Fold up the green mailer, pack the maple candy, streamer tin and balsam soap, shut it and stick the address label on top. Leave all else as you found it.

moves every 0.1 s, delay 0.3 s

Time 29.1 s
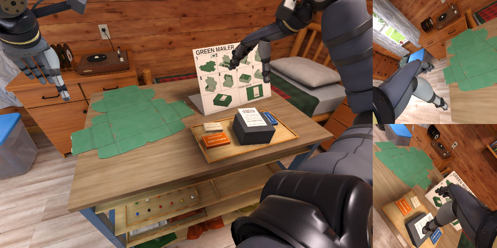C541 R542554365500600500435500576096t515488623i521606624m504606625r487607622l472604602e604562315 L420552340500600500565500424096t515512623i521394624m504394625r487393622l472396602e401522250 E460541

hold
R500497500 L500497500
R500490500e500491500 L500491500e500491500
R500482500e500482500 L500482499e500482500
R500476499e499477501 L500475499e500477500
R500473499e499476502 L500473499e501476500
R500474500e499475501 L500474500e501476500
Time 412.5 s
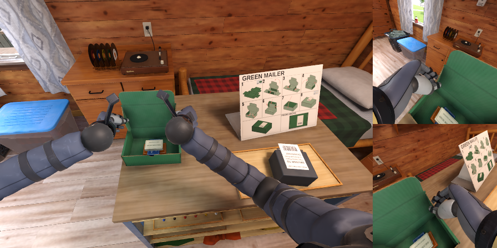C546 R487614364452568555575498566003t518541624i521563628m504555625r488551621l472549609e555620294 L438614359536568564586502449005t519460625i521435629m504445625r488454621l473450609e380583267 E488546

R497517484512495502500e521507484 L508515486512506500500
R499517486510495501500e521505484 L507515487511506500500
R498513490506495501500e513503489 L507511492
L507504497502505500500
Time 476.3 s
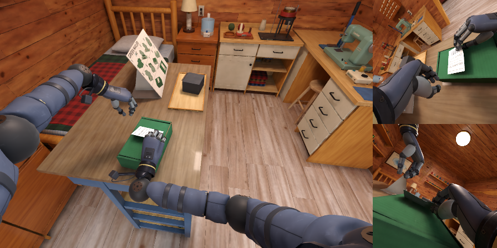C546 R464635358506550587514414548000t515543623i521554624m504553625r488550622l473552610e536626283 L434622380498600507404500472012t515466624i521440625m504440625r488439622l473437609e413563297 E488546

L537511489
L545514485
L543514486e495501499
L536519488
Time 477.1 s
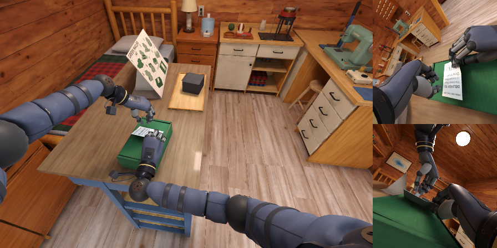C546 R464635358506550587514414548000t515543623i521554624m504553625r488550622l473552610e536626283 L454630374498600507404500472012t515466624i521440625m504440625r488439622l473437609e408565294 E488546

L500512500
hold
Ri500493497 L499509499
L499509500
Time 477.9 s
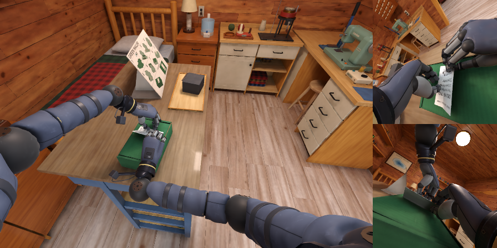C546 R464635358506550587514414548000t515542623i521553624m504553624r488550622l473552610e536626283 L458637374499600507404501472011t515466624i521441625m504440625r488439622l473437609e410569295 E488546

R500497500498500500500t500498500i500502500m500502500r500503500l500503500 Li500498500
R500497501498500500500t500497500i500504500m500504500r500504500l500504500
R500498501498500500500t500497499i500505500m500505500r500505500l500505500
R500498501498500500500t499494500i500506501m500508501r500510500l500510500 Li500501500
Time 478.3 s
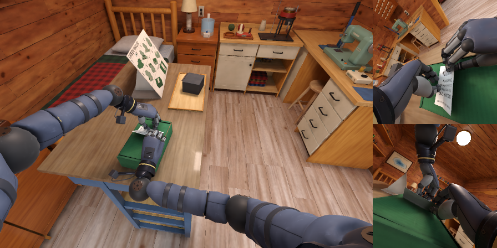C546 R464635358506551586514414550000t515540624i522554624m504553624r488550622l473552610e536626283 L458637374498600507404500472011t515466624i521440626m504440625r488439622l473437609e410569295 E488546

R500498501498500500500t499493500i500505501r500510500 Lt499503500i500501500
R500498500498500500500t499494500i500504501l500506500
R500499495l500503500
R499500489t498499499
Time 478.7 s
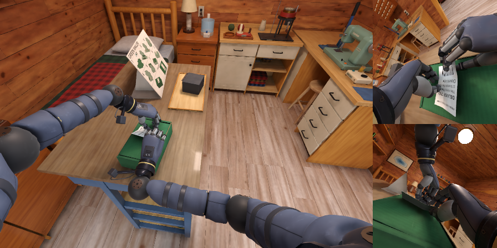C546 R464634358506553585514416552010t516534624i522559625m504559625r488557622l473559610e536626284 L458637374498600507404500472012t515466625i521439626m504440625r488439622l473437609e410569295 E488546

R499499485
R499499484t495501499 Lt497503501
R499499484t495502500e502503496
R499499485t496503500e502502497 Lt496505502
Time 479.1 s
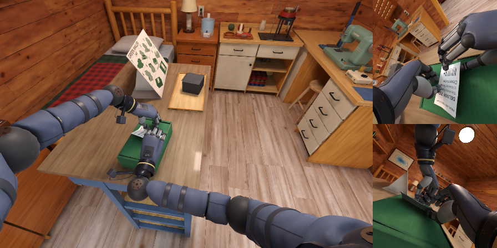C546 R464633356506554584514416553021t518527625i522563626m504563625r488564622l473565610e536626282 L458637374498600507404500472011t517466624i521440625m504440625r488439622l473437609e410569295 E488546

R500501493t500502500 Lt496506502
Rt501501500
Lt497507502
Lt496507502
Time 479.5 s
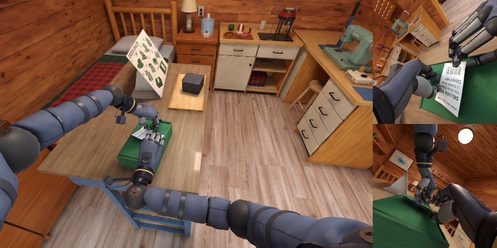C546 R463632350506554584514416553019t513529624i522563626m504563625r488564622l473565610e536627281 L458637374498600507404500472010t516464623i521440625m504440625r488439622l473437609e410569296 E488546

hold
R499501502 Lt496508502
R498501503
R498502504
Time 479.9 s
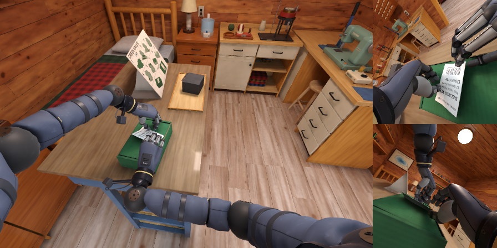C546 R463633349506554584514416553018t514530624i522563626m504563625r488564622l473565610e537628280 L458637374498600507404500472010t516465624i521440625m504440625r488439622l473437609e410569295 E488546

Lt497509501
hold
R499501502
Lt496509501
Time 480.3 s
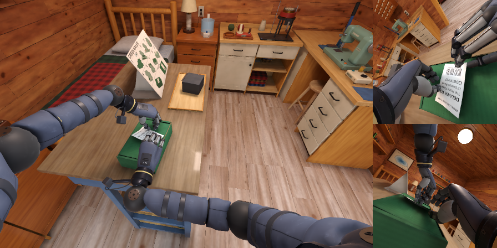C546 R463633349506554584514416553018t514530624i522563626m504563625r488564622l473565610e536627281 L459637374498600507404501472010t515465625i521440625m504440625r488439622l473437609e410569296 E488546

hold
R499502504 L496509502
R499502507 L495509502t496509502
R500502508 L494508503
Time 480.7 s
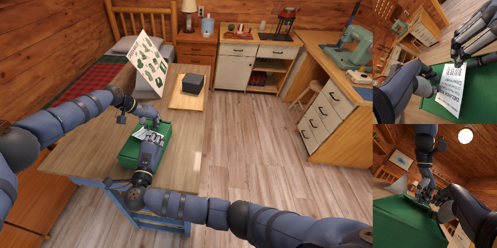C546 R463633349506554584514416553018t514530624i522563626m504563625r488564622l473565610e536627280 L459637374498600507404500472011t515466624i521440625m504440625r488439622l473437609e410569295 E488546

R500502507 L494508504t496510502
R500502507
R499502507 L495508503
R499502505 Lt494510502
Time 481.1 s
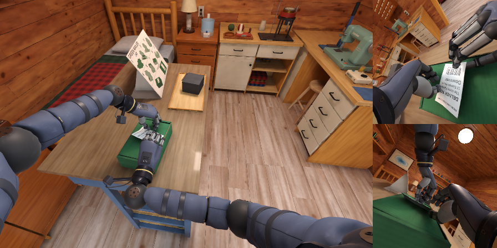C546 R463633351506554584515416553018t514530624i522563626m504563625r488564622l473565610e536627281 L458637374498600507404500472011t516466624i521440625m504440625r488439622l473437609e410570296 E488546

hold
hold
Lt493511502
hold
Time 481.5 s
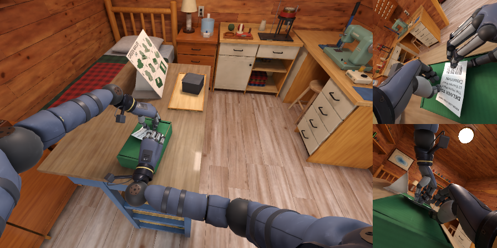C546 R463634353506554584514416553018t514530624i522563626m504563625r488564622l473565610e536627282 L458637375499600507404501472011t517466624i521440625m504440625r488439622l473437609e411570296 E488546

hold
Lt493510501
Lt493510501
hold
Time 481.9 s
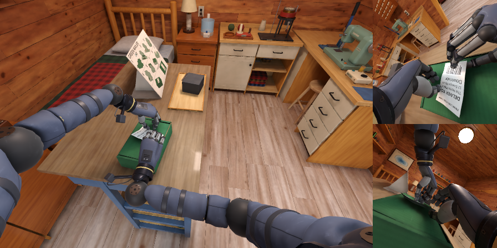C546 R463634353506554584514416553018t514530624i522563626m504563625r488564622l473565610e536627282 L458637375499600507404501472012t516467625i521440625m504440625r488439622l473437609e411570296 E488546

hold
Rt501504500i499494500m500495500r500495500l500495500
hold
R499502502t501504500i500494500m500495500r500495500l500494500
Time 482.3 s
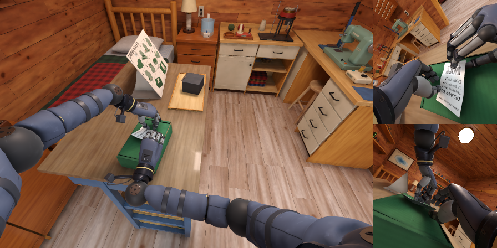C546 R463634353506554584514416553018t514530624i522563626m504563625r488564622l473565610e536627282 L458637375499600507404501472013t515467625i521440625m504440625r488439622l473437609e411570296 E488546

Rt500504501i500494500m500495500r500495500l500494500
Rt500504500i500494500m500495500r500495500l500494500 Lt495509501
R499501502t500505500i500495500m500494500r500495500l500494500
Rt500506500r500495500
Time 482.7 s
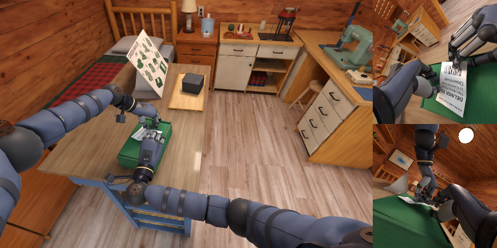C546 R463634353506554584514416553010t515533624i521558626m504558625r488559622l473561610e536627282 L458637375499600507404501472013t514467625i521440625m504440625r488439622l473437609e411570296 E488546

Ri500498499 Lt495508501
R499502502t500502499i500496498r500496500l500497499
Rt501508496i499492497m500497498r500496500l500496500
R499502503t502515494i499489496m500495497l500497500
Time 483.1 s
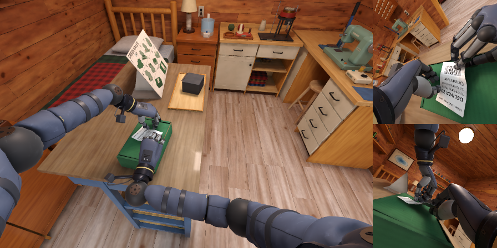C546 R463634353506554584514416553000t515538625i521552626m504552626r487553622l472553610e536627282 L458637375498600507404500472013t514467624i521440625m504440625r488439622l473437609e411570296 E488546

R499502503t502518493i499489496
Lt496508501
R499503502m501496498
Lt496507501
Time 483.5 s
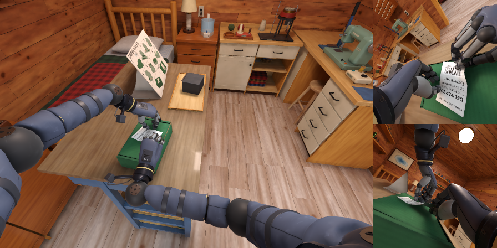C546 R463634353506554584514416553000t515539624i521551626m504551625r487548622l472549610e536627282 L458637375498600507404500472013t514467624i521440625m504440625r488439622l473437609e411570296 E488546

R499502502
Lt497507501
hold
hold
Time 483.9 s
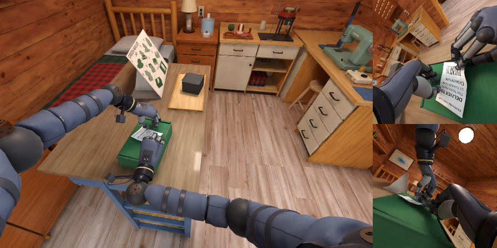C546 R463634353506554584514416553000t515540624i522550625m504551625r487547622l472549609e536627282 L458637375498600507404500472013t514468624i521440625m504440625r488439622l473437609e411570296 E488546

L496500501t497515501i500492500m500493500r500492500l500492500
L495492501t498524501i500486500m500487500r500491499l499486500
L492486503t500522500m500488500r500491500l500489500
L489483503t503503499r500492500l500493500
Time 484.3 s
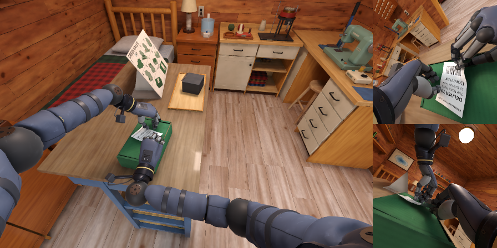C546 R463634353506554584514416553000t515540624i522550625m504551625r487547622l472549609e536627282 L458637375498600507404500472013t514467624i521440625m504440625r488439622l473437609e411570296 E488546

L486484503t503494499m500497500l500498500
L485485504t502491500
L485487505t501495500e499491501
L486489504
